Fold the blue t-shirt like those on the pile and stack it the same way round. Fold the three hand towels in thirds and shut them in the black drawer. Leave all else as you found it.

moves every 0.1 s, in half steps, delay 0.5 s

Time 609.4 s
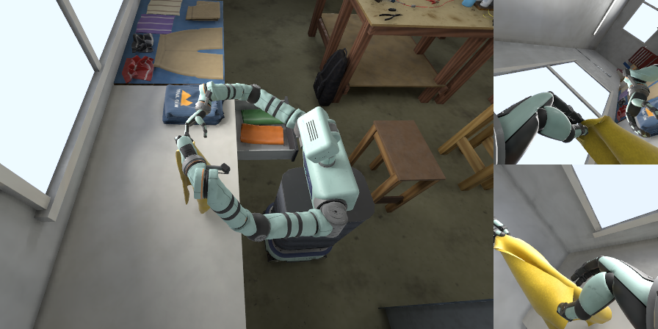C558 R464689399535527410407519469039t513513604i518564606m504564605e521710484 L461655364464574556541567438000t514468605i518457606m504461605e523699316

R503482466489500511500
R509486465
R513488463498500502500e494492479
R517490461e495488482
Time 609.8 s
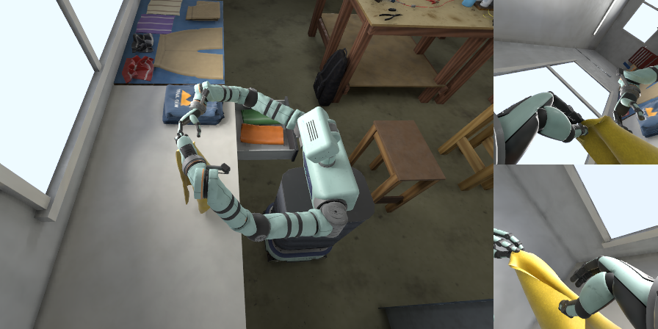C558 R461682393534522409406509467035t513515604i518562605m504563605e518710479 L461655364464574556541567438000t514468605i518457606m504461605e523699316

R519490465
R514494481
R506496494
hold
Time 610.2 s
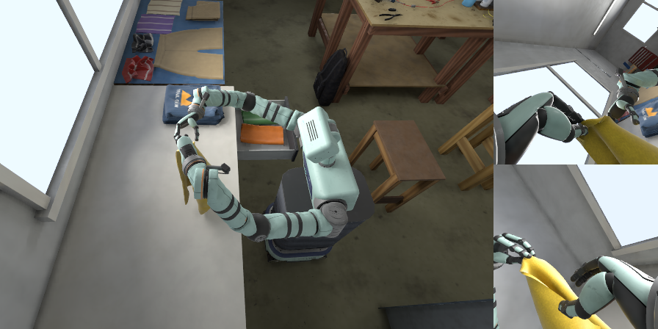C558 R461678386534518408406500466036t513515604i518563605m504564605e516711474 L461655364464574556541567438000t514468605i518457606m504461605e523699316

hold
hold
hold
hold
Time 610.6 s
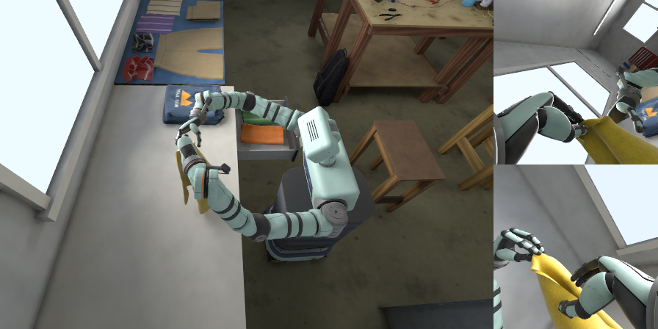C558 R464676379534518408406500465036t513515604i518563605m504564605e515709472 L461655364464574556541567438000t514468605i518457606m504461605e523699316

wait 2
R507498492
R509500487
R511504485
R509504485
R507500490
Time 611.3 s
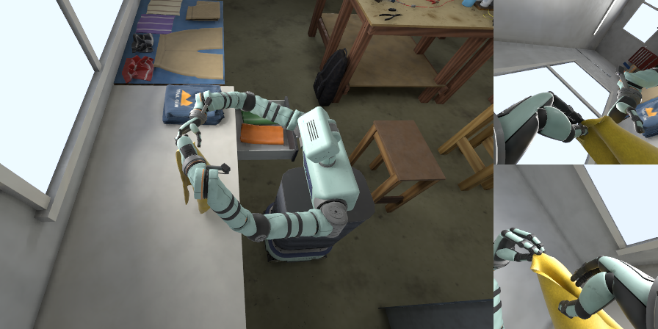C558 R464677379534518408406500465036t513515604i518563605m504564605e515709472 L461655364464574556541567438000t514468605i518457606m504461605e523699316

hold
hold
R504498500i500499500
R504504500t500506500i500495500m500495500
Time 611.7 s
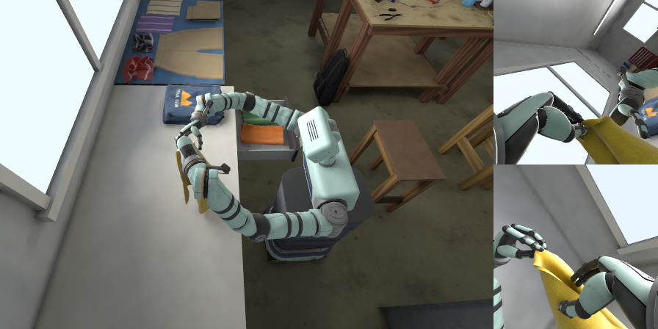C558 R465678376534518408406500466036t513515604i518563605m504564605e515709471 L461655364464574556541567438000t514468605i518457606m504461605e523699316

R504512500t500510500
R506516500t500504500i500495500m500495500
R506518500t500503500i500495500m500495500
R506520500t500503500i500495500m500495500
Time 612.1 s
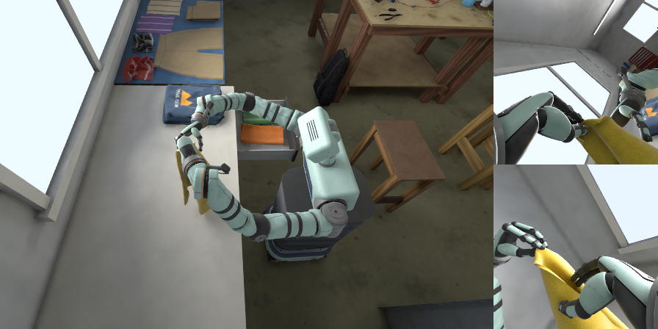C558 R465678375534518408406500465036t513515604i518563605m504564605e515709471 L461655364464574556541567438000t514468605i518457606m504461605e523699316

R506520500
R506522500t500506499i500495499m500498499
R504522500500500500500t501518494i499487496m500494498
R506522500t503526489i499482493m500491496
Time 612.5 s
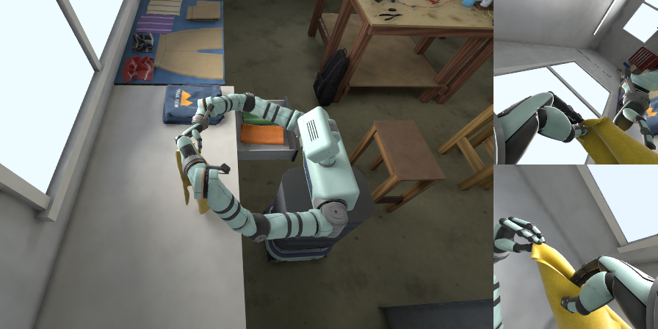C558 R466681375534518408406500466024t513522604i518558605m504558605e515711472 L461655364464574556541567438000t514468605i518457606m504461605e523699316

R508520501t502517494i499489496m500493498
R508520501t501508497i500494498m500498500
R508522501t500504499i500496499m500501502
R508524501t500502500i500496500
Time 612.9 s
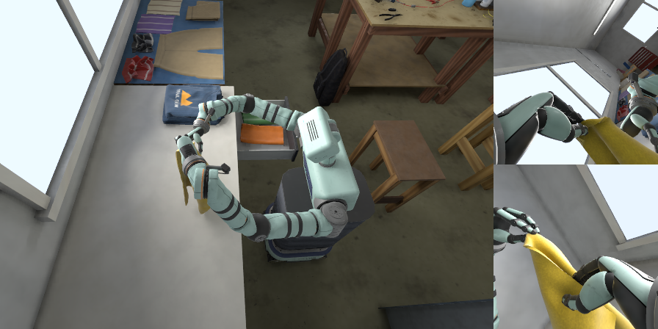C558 R466687375534518408406500466013t513527604i518551605m504553605e515714474 L461655364464574556541567438000t514468605i518457606m504461605e523699316

R508526501t499500500i499497500m500501501
R506524502t499499501
R506522504t499498501i500498500
R508520503t499498501i500499500m500500501
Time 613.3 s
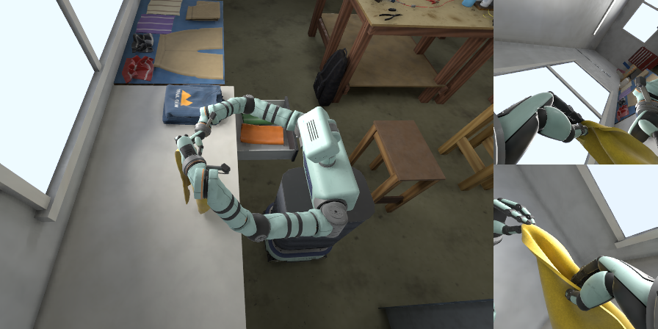C558 R467692376534517407406499466001t514534602i518548604m504547603e516718476 L461656364464575556541567438000t514468605i518457606m504461605e523700316

R508516503
R506514502
R506510502
R504506502
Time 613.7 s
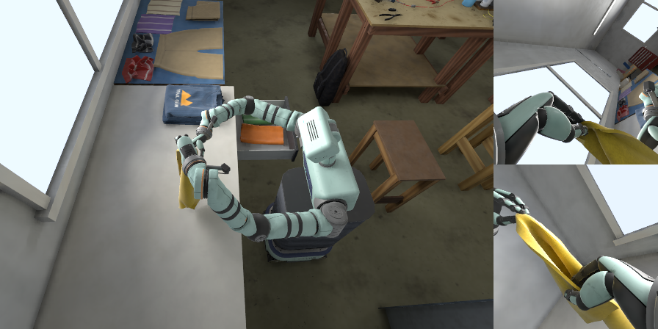C558 R468697376534517407406500466003t514532603i517547605m504548604e516721477 L461655364464574556541567438000t514468605i518457606m504461605e523699316

hold
Rt499499500
R504496498
hold
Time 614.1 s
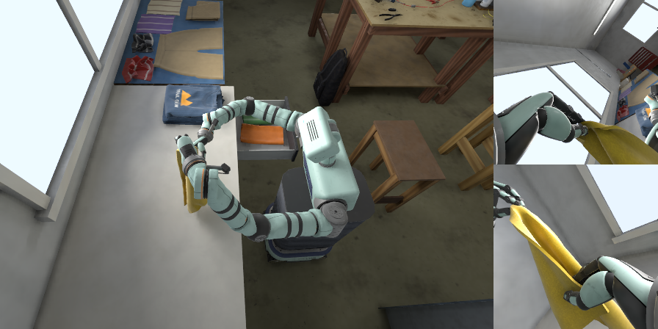C558 R469701377534517408406500466004t514531604i517547605m504548605e517723479 L461655364464574556541567438000t514468605i518457606m504461605e523699316

hold
hold
hold
hold
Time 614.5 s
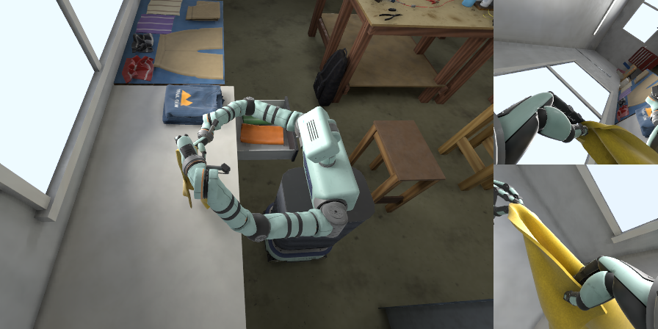C558 R469702377534518408406500466005t513530604i517547605m504548605e517724479 L461655364464574556541567438000t514468605i518457606m504461605e523699316

R502504502502500500500i500501500
R502512504506502502500t500497500i500504500m500503500
R502516506508504503500t500493500i500509500m500508500
R501516508510502503500t500491500i500511500m500510500
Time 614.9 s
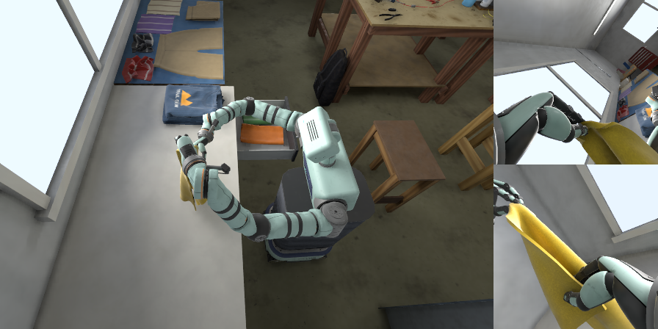C558 R469702377534518408406500466005t513530604i517547605m504548605e517724479 L461655364464574556541567438000t514468605i518457606m504461605e523699316

R501516508510502503500
R501514508510502503500
R503514508510502503500
R504512506508502503500
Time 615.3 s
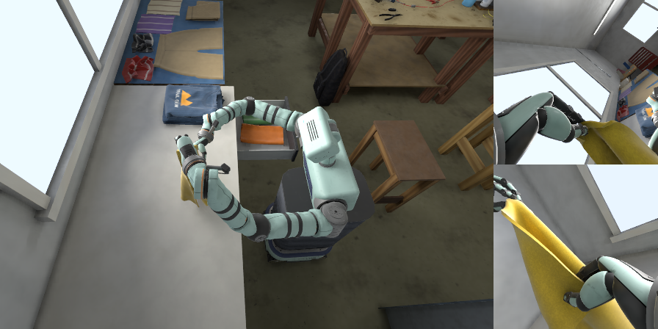C558 R468704378533520408406500467008t513528604i517549605m504550605e518724480 L461655364464574556541567438000t514468605i518457606m504461605e523699316

R502506502
R502500500502500502500
hold
hold
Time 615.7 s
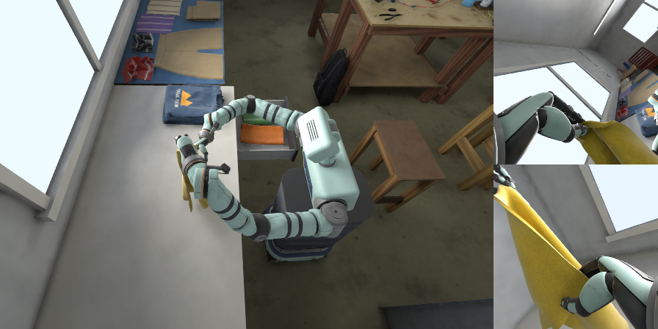C558 R468709380531528409405500468025t513521604i517558605m504558605e519723482 L461655364464574556541567438000t514468605i518457606m504461605e523699316

hold
hold
hold
hold
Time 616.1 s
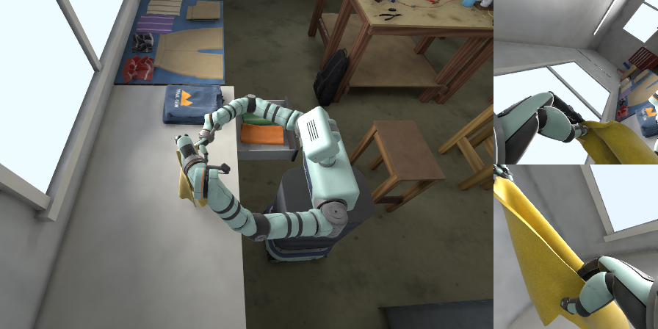C558 R468711380530531410405500469026t513520604i517559605m504559605e519723483 L461655364464574556541567438000t514468605i518457606m504461605e523699316

hold
hold
hold
hold
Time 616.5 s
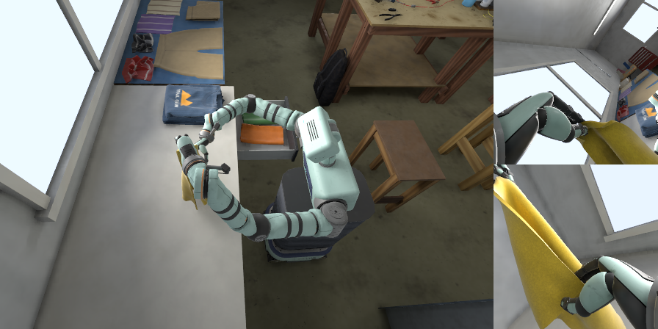C558 R468711380530531410405500469026t513520604i517559605m504559605e519723483 L461655364464574556541567438000t514468605i518457606m504461605e523699316

hold
hold
hold
hold
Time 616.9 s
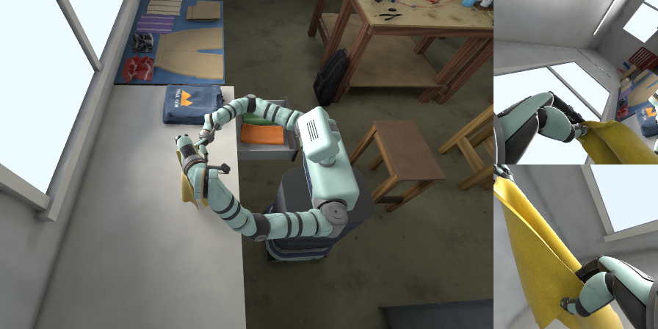C558 R468711380530531410405500469026t513520604i517559605m504559605e519723483 L461655364464574556541567438000t514468605i518457606m504461605e523699316

hold
hold
hold
hold
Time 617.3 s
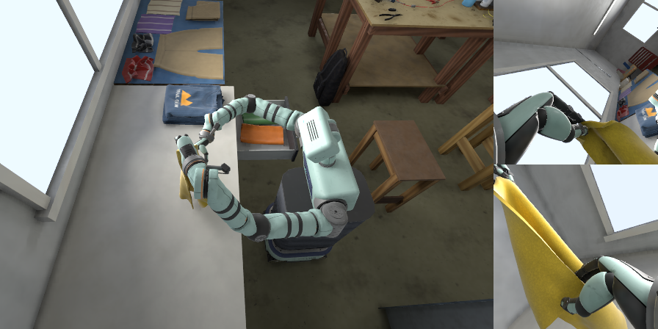C558 R468711380530531410405500469026t513520604i517559605m504559605e519723483 L461655364464574556541567438000t514468605i518457606m504461605e523699316

hold
hold
hold
hold
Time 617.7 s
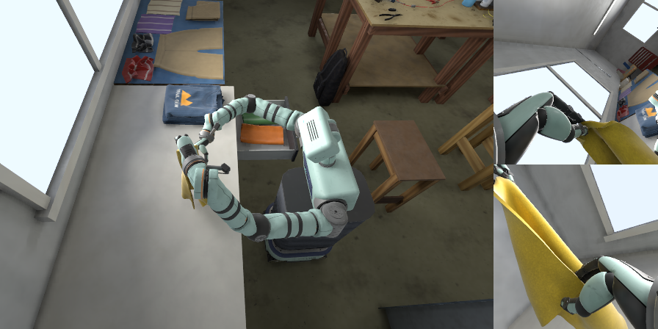C558 R468711380530531410405500469026t513520604i517559605m504559605e519723483 L461655364464574556541567438000t514468605i518457606m504461605e523699316

hold
hold
hold
hold
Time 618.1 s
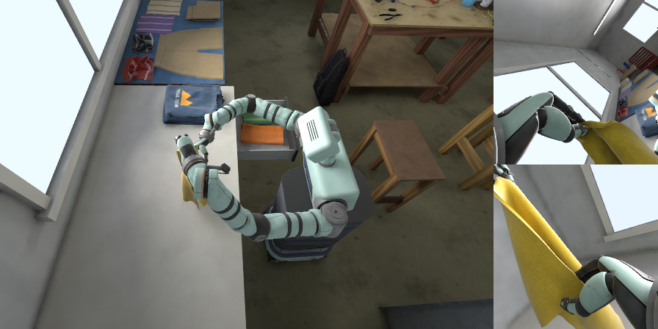C558 R468711380530531410405500469026t513520604i517559605m504559605e519723483 L461655364464574556541567438000t514468605i518457606m504461605e523699316

hold
hold
hold
hold
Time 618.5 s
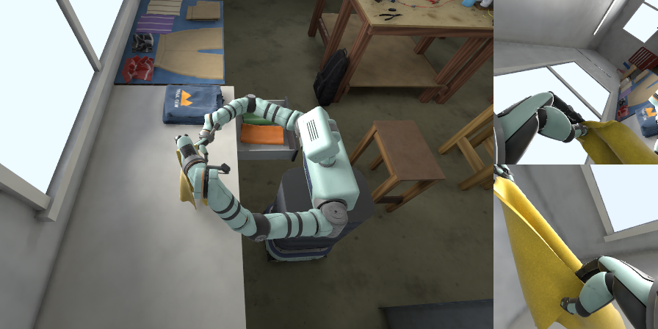C558 R468711380530531410405500469026t513520604i517559605m504559605e519723483 L461655364464574556541567438000t514468605i518457606m504461605e523699316

hold
hold
hold
hold
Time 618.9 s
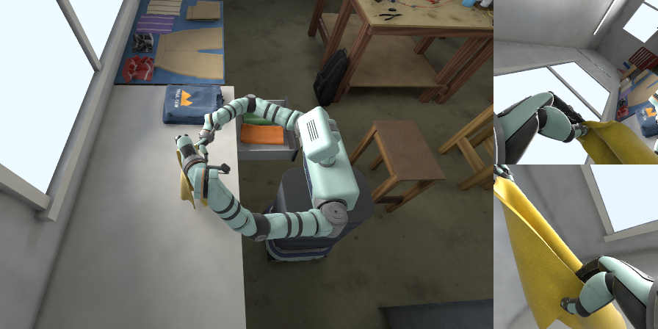C558 R468711380530531410405500469026t513520604i517559605m504559605e519723483 L461655364464574556541567438000t514468605i518457606m504461605e523699316

hold
R506496496t500502500i500498500m500497500
R507494492t500504500i500496500m500495500
R507494492m500495500
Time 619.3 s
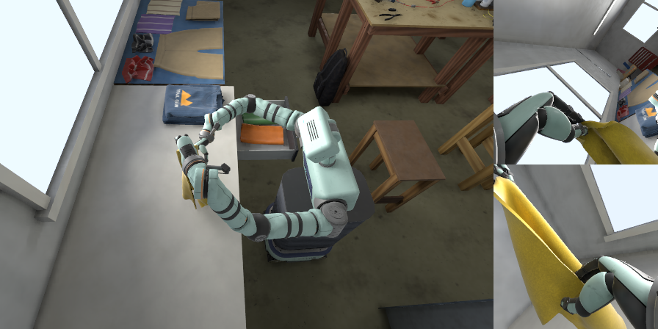C558 R468711380530531410405500469026t513520604i517559605m504559605e519723483 L461655364464574556541567438000t514468605i518457606m504461605e523699316

R504494494t500503500i500496500m500495500e496494496
Rt500503500i500496500m500495500
Ri500496500m500495500
Rt500503500i500496500m500495500
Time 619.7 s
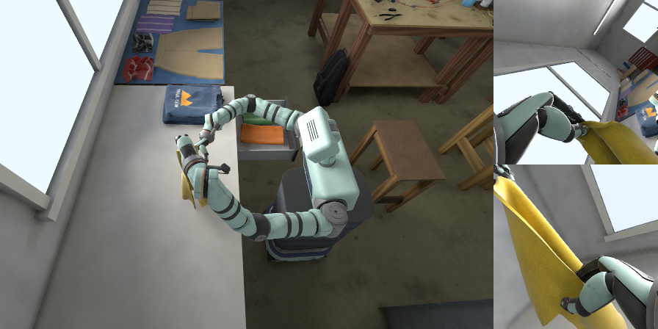C558 R468710380530531410405500469022t513522604i517557605m504556605e519723482 L461655364464574556541567438000t514468605i518457606m504461605e523699316

Rt500503500i500496500m500495500
Rt500503500i500496500m500495500
Rt500503500i500496500m500495500
Rt500503500i500496500m500495499
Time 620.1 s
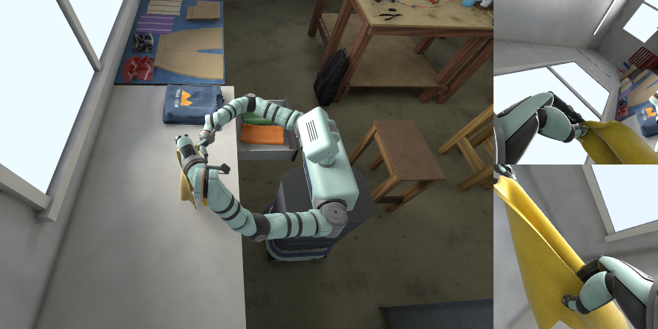C558 R468710379530531410405500469014t513525604i517553605m504551605e519721482 L461655364464574556541567438000t514468605i518457606m504461605e523699316

Rt500504500i500495500m500494499
R504496498i500495500m500495500
Rt500505500i500495499
Rt500506499i500494498
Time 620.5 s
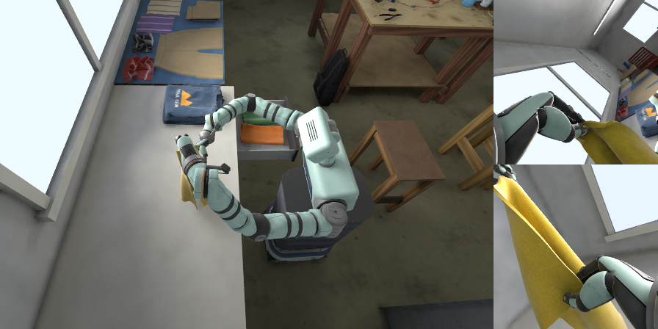C558 R469710379530531410405500469004t513529604i517547605m504544606e519721482 L461655364464574556541567438000t514468605i518457606m504461605e523699316

Rt500507498i500496499m500496498
Rt502521492i499487495m501491495
Rt504533483i497479489m502487492
Rt505537479i499476486m502486491
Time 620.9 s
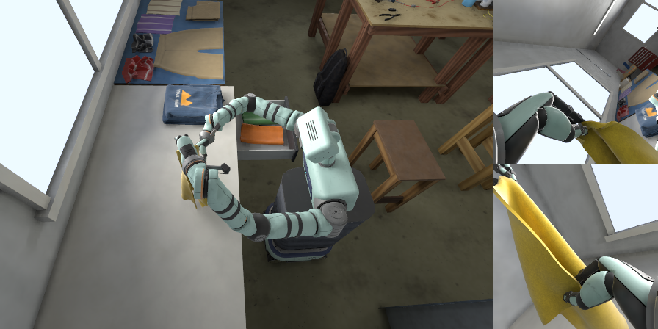C558 R469710379530531410405500469000t513529605i518543606m503540606e519721482 L461655364464574556541567438000t514468605i518457606m504461605e523699316

hold
hold
hold
hold
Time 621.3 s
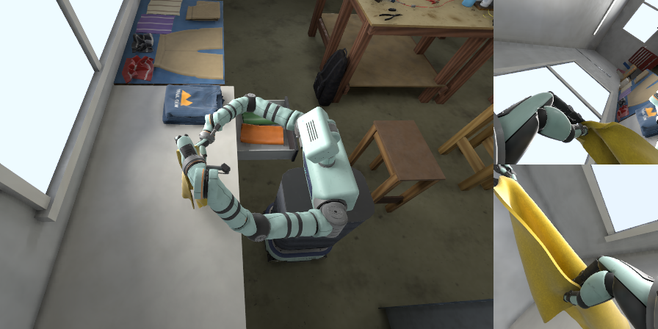C558 R469710379530531410405500469000t512530605i515541605m503539606e519721482 L461655364464574556541567438000t514468605i518457606m504461605e523699316

hold
hold
hold
hold
